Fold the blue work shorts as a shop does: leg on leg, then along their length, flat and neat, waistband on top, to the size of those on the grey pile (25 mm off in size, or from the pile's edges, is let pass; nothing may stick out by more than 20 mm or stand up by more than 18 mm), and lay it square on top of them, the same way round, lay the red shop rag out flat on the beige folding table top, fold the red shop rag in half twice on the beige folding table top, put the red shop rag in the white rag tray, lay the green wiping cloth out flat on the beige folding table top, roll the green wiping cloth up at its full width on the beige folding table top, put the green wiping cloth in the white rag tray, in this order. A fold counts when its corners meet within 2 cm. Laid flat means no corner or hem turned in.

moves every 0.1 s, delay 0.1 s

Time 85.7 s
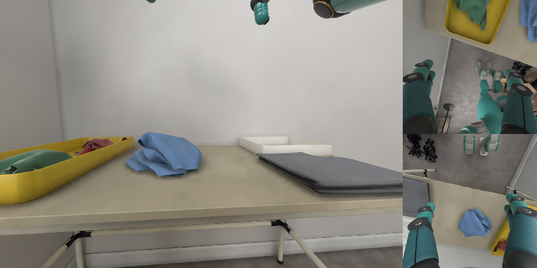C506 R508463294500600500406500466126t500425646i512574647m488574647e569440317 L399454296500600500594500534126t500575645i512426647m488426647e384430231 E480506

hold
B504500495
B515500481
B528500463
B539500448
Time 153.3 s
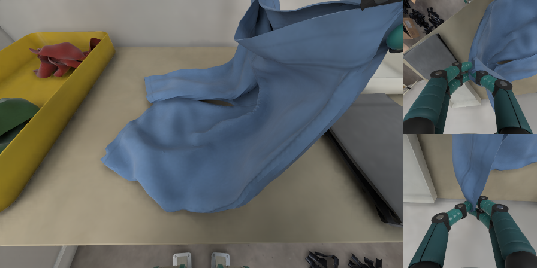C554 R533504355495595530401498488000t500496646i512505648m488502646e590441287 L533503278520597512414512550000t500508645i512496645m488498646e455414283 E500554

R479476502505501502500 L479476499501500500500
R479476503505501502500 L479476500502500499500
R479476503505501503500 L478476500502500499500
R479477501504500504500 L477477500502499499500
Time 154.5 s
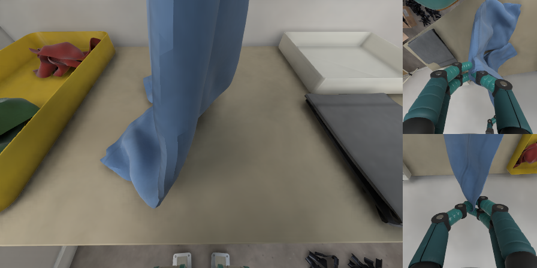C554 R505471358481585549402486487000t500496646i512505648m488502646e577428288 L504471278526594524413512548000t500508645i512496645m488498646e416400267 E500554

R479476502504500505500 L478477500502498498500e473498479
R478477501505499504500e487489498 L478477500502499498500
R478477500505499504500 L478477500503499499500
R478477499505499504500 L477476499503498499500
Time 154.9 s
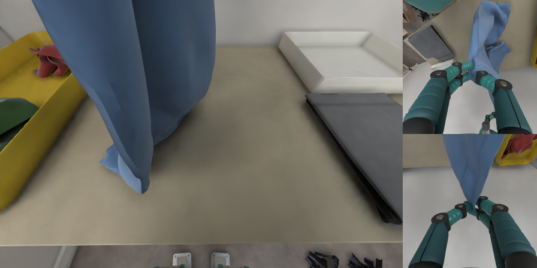C554 R495461359476580554403480486000t500496646i512505648m488502646e572425287 L494461278528592528412513547000t500508645i512496645m488498646e404400258 E500554

R478480500505500504500 L477477499503498499500
R477479501505500505500 L478477500503499498500
R476478501505499505500 L478478500503499498500
R476478500505499504500 L476479499503498499500
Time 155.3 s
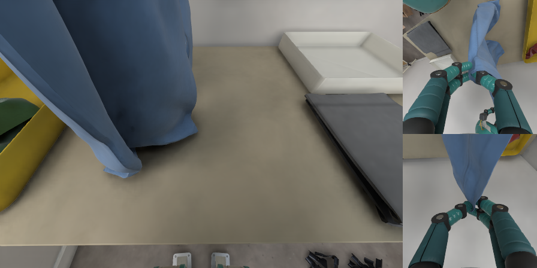C554 R485451359470574560405475483000t500496646i512505648m488502646e565422287 L484450278530590533412513545000t500508645i512496645m488498646e393402249 E500554

R477477500505499504500 L475479500503498499500
R477478500505499505500 L475479500503498498500
R476479501505499505500 L475480500503498498500
R475480501504500505500 L475481500503498498500
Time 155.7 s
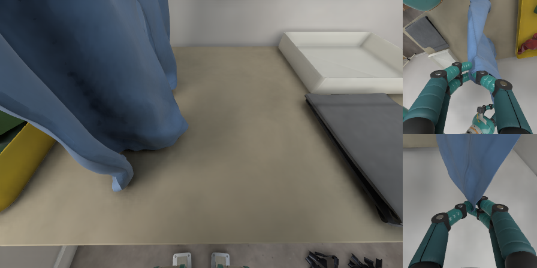C554 R474441359464568564407470480000t500496646i512505648m488502646e558419286 L473441278531587538411513544000t500508645i512496645m488497646e384407240 E500554

R475480501504500505500e478493494 L475482499503498498500
R475480500505499505500 L475482499503498498500
R475481498505499504500 L474482499503498498500
R474482498505499504500 L474483500503498498500
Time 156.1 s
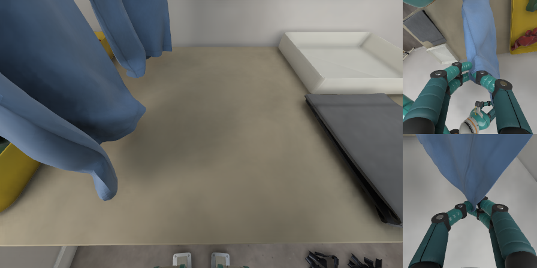C554 R463432360459561568409465477000t500496646i512505648m488502646e549417283 L462433278533584543410514542000t500508645i512496645m488497646e377412231 E500554

R474481499505499505500 L474482500503498497500
R475483500505499505500 L475483499503498498500
R478486500504500504500 L477484499503498498500
R482488500503500503500 L483487499502498498500
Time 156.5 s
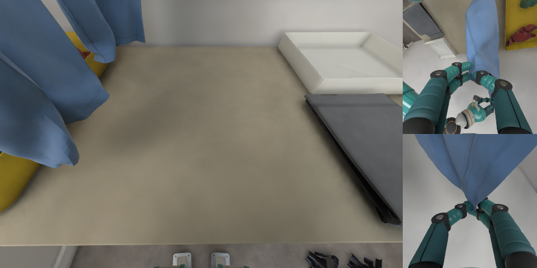C554 R452424359455554571412461473000t500496646i512505648m488502646e538416280 L451425278535581547410516540000t500508645i512496645m488497646e373418224 E500554

R487491500503500503500 L488491499502498499500
R494496501 L494495500501499500500
hold
hold
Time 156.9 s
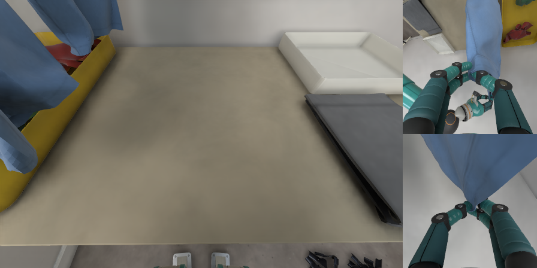C554 R446421359453549573413459472000t500496646i512505648m488502646e532417278 L445421278536579550409517538000t500508645i512496645m488497646e371420221 E500554

R500500500 L500500499
hold
hold
hold
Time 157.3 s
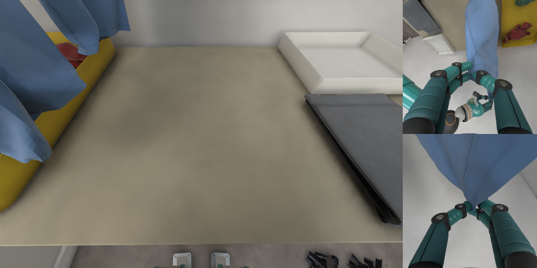C554 R446420359453549573413459472000t500496646i512505648m488502646e532417278 L445421278536579550409517538000t500508645i512496645m488497646e371420221 E500554

hold
hold
hold
hold
